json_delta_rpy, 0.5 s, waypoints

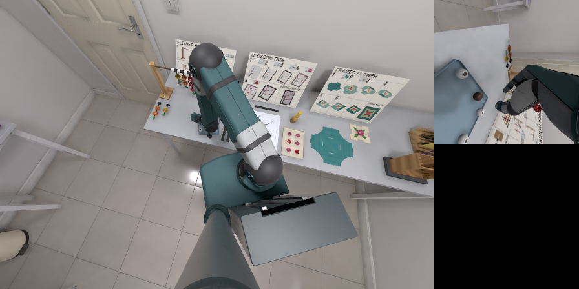R 520 152 106, 62 -31 -72, 45 89 0, 15, tips 15 26 124, 15 68 126, 7 43 74. Base. Camera -5 161 915, 35 -8 -93, -22 -97 0

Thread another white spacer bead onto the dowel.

{"arm": {"position": {"x": 16.0, "y": -27.2, "z": -9.9}, "rotation": {"roll": 19.8, "pitch": 11.0, "yaw": -20.0}, "thumb": {"thumb_x": 0.3, "thumb_y": 0.1, "thumb_z": 0.4}, "index": {"index_x": 0.0, "index_y": -0.4, "index_z": -0.2}, "middle": {"middle_x": 0.0, "middle_y": -0.3, "middle_z": -0.2}}}
